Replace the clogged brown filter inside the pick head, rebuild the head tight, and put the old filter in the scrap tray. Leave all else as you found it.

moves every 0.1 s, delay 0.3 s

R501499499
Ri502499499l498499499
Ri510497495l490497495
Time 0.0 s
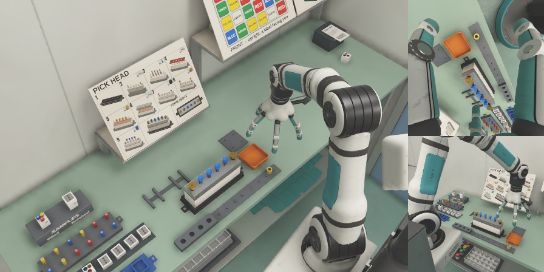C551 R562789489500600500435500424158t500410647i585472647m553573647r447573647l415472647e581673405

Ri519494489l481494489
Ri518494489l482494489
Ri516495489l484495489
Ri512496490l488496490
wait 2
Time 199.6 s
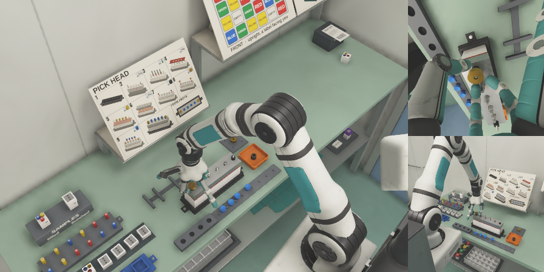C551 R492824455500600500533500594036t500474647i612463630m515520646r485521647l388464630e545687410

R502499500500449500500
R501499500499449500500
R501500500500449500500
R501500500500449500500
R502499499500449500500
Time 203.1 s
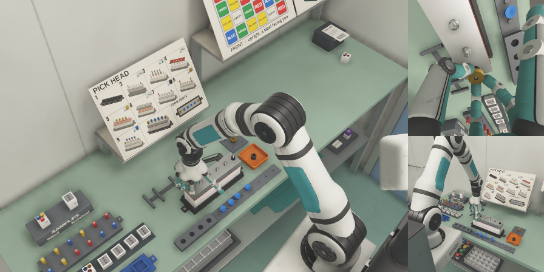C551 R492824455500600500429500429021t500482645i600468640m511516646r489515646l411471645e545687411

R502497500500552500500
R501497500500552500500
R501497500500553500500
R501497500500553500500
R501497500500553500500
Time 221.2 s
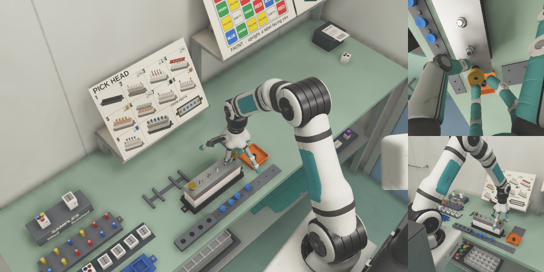C551 R529824488500600500527500596036t500474647i613464629m515521646r485521647l388463629e561688425

R501499499500447500500
R501499500500447500500
R501500500500447500500
R500500499500447500500
R500499499500447500500
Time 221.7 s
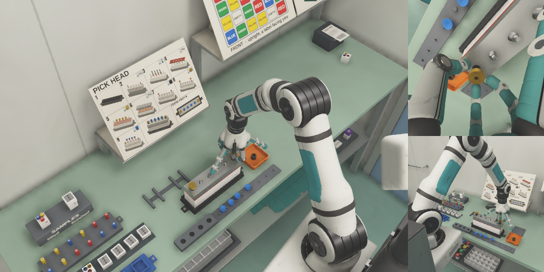C551 R529824488500600500434500575036t500474647i613464629m515521646r485521647l388463629e561688425

R501499499500447500500
R501499499500447500500
R501499499500447500500
R501499500500447500500
R501499500500447500500
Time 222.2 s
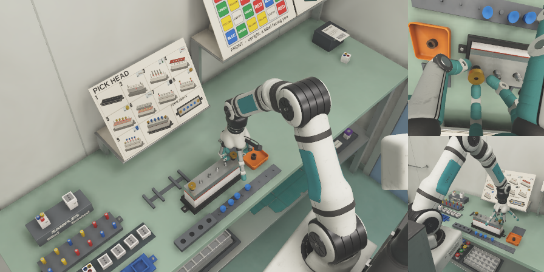C551 R529824488500600500401500485036t500474647i613464629m515521646r485521647l388463629e561688425

R501499499500447501500t500503500m499499500r501498500
R501499499500447501500t500506500m497496500r503496500
R501499499500447500500
R500499500500447500500t500506500m497496500r503496500
R500500500500450500500m497496500r503496500
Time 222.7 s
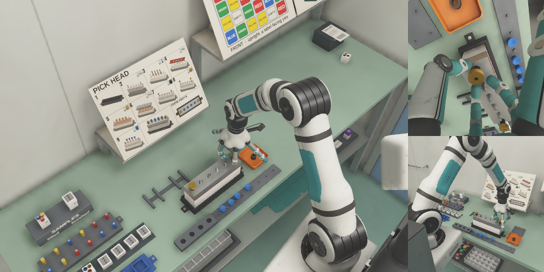C551 R529824488500600500459500409033t500477647i613464629m515520646r485520647l388463629e562688425

R501500499500469500500t500501499m498498500r501498500
R501499499500489500500t500505497i499500501m498497498r503497498l501501501
Rt500511494i496501503m496494496r506493495l506502505
Rt500512494i493502506m496494496r507493495
R501499499500504500500r506493495l506502505
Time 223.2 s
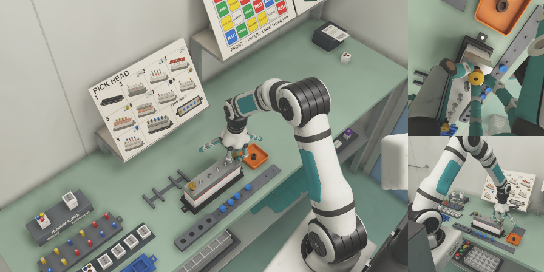C551 R529824488500600499525499403024t500481647i613464629m511516647r487516647l388463629e561688425

R501498499500522500500i494502505m496494496r506492495l506502505
R501498499500542500500i494502505l506502505
R501498499500552500500t500511494i494502505m494494496r505491495l506502504
R501498499501553500500t500513493i494502504m493493495r506489494l506502504
R501498499500553500500t500515492m492492495r507488493l506502504
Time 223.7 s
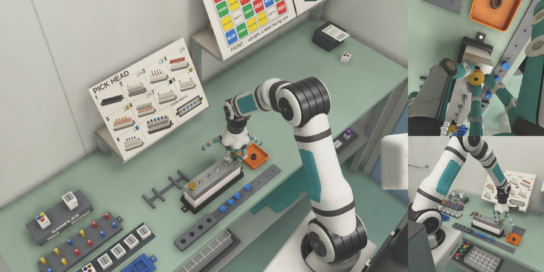C551 R529824488500600499493499400022t500482646i604466636m512515646r489516646l396466637e561688425

R501498499500553500500i498501501l507502504
R501499499500554500500i496501502l507502504
R500498499500553500500i495502503m492492494l506502503
R500498499500553500500t500514492l505502502
R500499499500553500500i496501502
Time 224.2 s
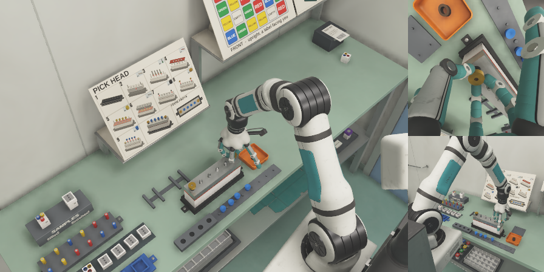C551 R529824488500600500412500452021t500483646i598468641m512515646r489516646l406469643e561688425

R500498500500553500500
R501498500500554500500
R501499500500554500500i497501501m491492494
R500498500500553500500
R500498500500553500500
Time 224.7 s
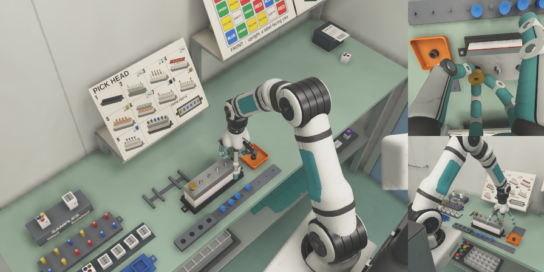C551 R529824488500600500412500547021t500483646i592470644m512515646r489516646l411471645e561688425

R501498500500553500500
R501498500500553500500
R501499500500553500500
R501499500500554500500
R501498500500554500500
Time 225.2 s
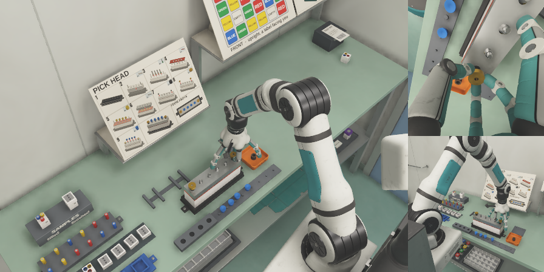C551 R529824488500600500491500600021t500483646i589471645m512515646r489516646l411471645e561688425

R501498500500553500500m490493494
R501498500500553500500
R502498500500553500500
R502499500500553500500
R502499500500553500500
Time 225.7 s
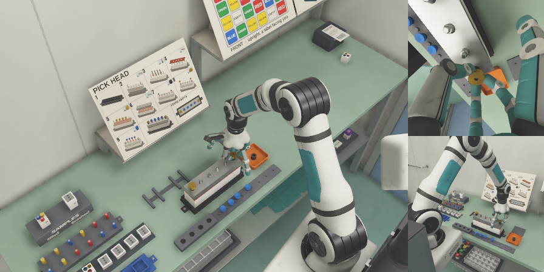C551 R529824488500600499579501561021t500483646i589471645m512515646r489515646l411471645e561688425

R502498500500553499500
R502498499500554499500t500513493m492494495r507490493
R502499499500554500500t500506497m496497498r504496497
R502498499500553500500t500499500m501500500r501500500
R502498499500539499500r500501500
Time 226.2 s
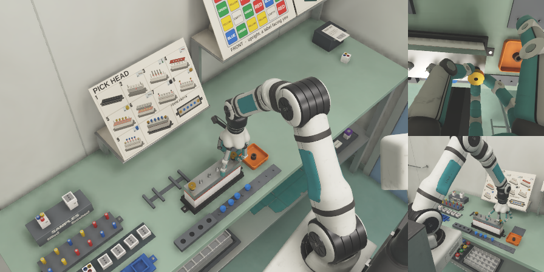C551 R529824488500600499594500467021t500483646i589471645m511515646r488515646l411471645e561688426

R501499499500518499500m501501500
Rt500500499r499501500
Rt500498499i502500499m501503500r498501500l498500499
Rt500493499i505498497m503505500r496504500l494498497
Rt500493500i514495492r497504500l486495492
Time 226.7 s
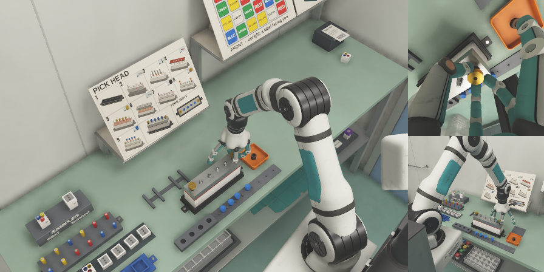C551 R529824488500600499562499422024t500481647i589471645m512516646r488517646l411471645e561688425

R501499499500495501500t500495500i516495490l486495492
R501499499500476501500t500499501m501502501l488496492
R501499500501457500500i511497492l490497492
R501499500501448500500i508497494l492497493
R500499499500446500500l494498495
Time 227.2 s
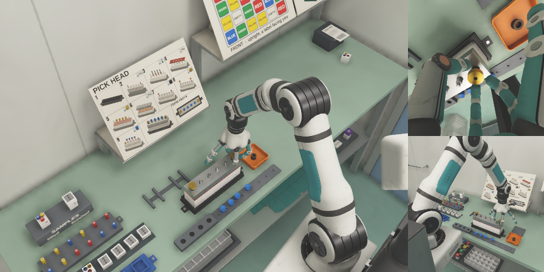C551 R529824488500600499573500432036t500474646i604466636m515520646r484521646l396466637e562688425

R501499499500447500500i502499498
R501500499500447500500l498500498
R501499500500447500500i501500499l499500499
R501499500500447500500
R501499500500447501500
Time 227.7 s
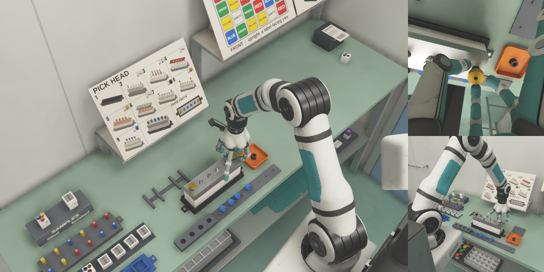C551 R529824488500600500597500524036t500474647i612463630m516521647r484521646l388464630e561688425

R501499499499447500500
R501499499500447500500
R500500499500447500500
R501499499500447500500
R501499500500446500500
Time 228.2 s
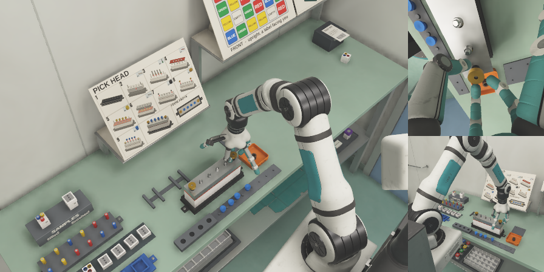C551 R529824488500600500533500594036t500474647i613464629m515521647r484521646l387464629e561688425

R501499500500447501500
R500500499500447500500
R501499499500447500500
R501499499500447500500
R501499500500447500500
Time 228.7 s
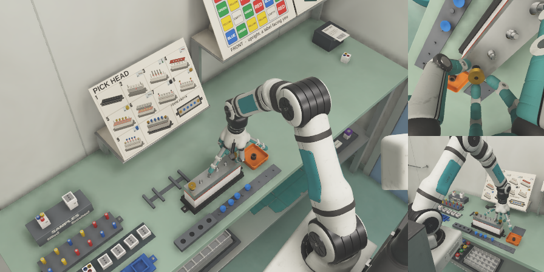C551 R529824488500600500438500579036t500474647i613464629m515521647r484521646l387464629e561688425

R500499499500447500500
R500499499500447500500
R501499499500447500500
R501499500500447500500
R501499500500447501500
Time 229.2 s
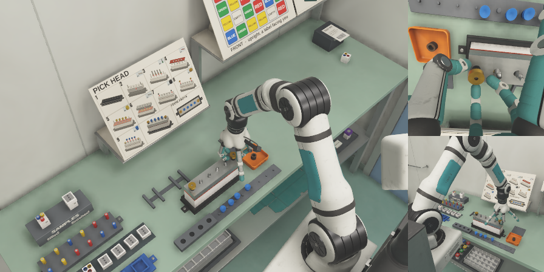C551 R529824488500600500400500491036t500474647i613464629m515521647r484521646l387464629e561688425

R501499499500446501500t500502500m499499500r501499500
R501499499500446500500t500506500m497496500r503496500
R501499499500447500500
R501500500500447500500t500506500m497496500r503496500
R501499500500448500500t500504500m497496500r503496500
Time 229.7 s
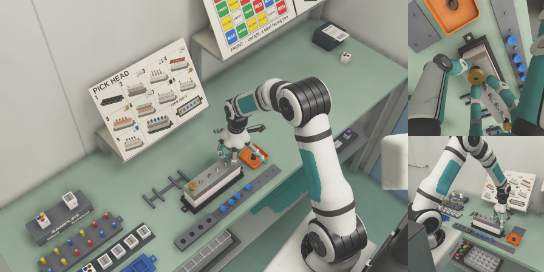C551 R529824488500600499454500411033t500476647i613464629m515520647r485520647l387464629e561688425

R501499499500463501500t500501500m499499500r501500500
R501499499500484501500t500506497i498500502m497496498r504496498l501500502
Rt500512493i494502505m495493495r507492494l503501503
Rm495493495r506492495l506502505
Ri494502505m495493496r506492495l506502505
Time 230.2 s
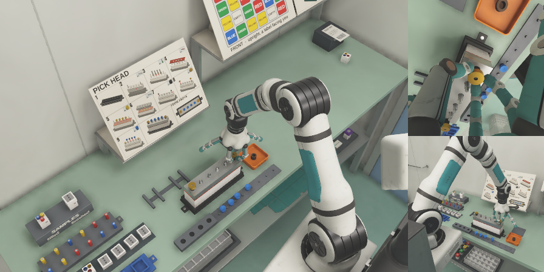C551 R529824488500600499525499403024t500481647i613463629m511516647r488517647l387464629e561688425

R500498499501516500500i494502505r505492496l506502505
R500498499500537500500i494502505l506502505
R500499499500550500500t500511494i494502504r504490495l506502504
R501499499500553500500t500513493i494502504m493493495r505489494l506502504
R501498499500553500500t500515492i494502504m492491494r506487493l506502504
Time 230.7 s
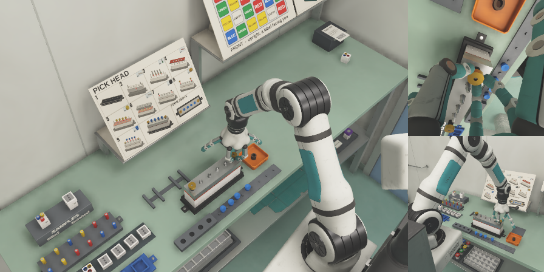C551 R529824488500600500499500400022t500482646i604466637m512514646r489517646l395466636e561688425

R501499500500553500500i493502504l507502504
R500499500500554499500l507502504
R500498500500554499500l507502504
R500499500500553500500i496501502r505487493l506502503
R501499500500553500500
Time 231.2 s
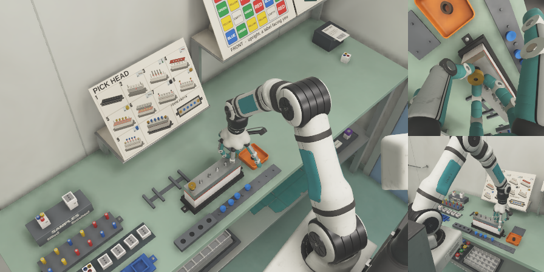C551 R529824488500600500416500446021t500483646i594469643m511514646r489517646l405469642e561688425

R501498500500553500500
R501499500500553500500i497501501m491492494
R501499500500554500500
R501498500500554500500
R501498500500553500500
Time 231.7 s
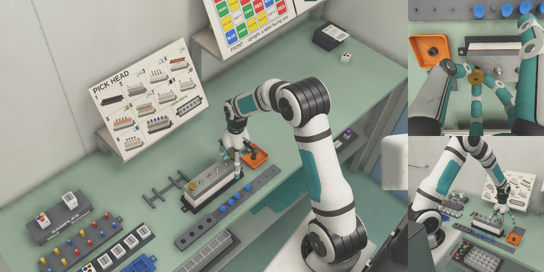C551 R529824488500600499409500541021t500483646i590470645m511514646r489516646l410471645e561688426

R501499500500553500500
R502499500500553500500
R502498500500553500500
R502499500500554500500
R502499500500554500500r504486493
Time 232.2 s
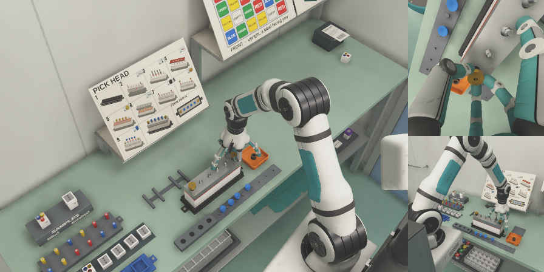C551 R529824488500600499485501599021t500483646i589471645m511514646r489516646l410471645e561688426

R502498500500553499500
R502499499500553499500
R502499499500553500500
R502498499500553500500
R502499499500554500500
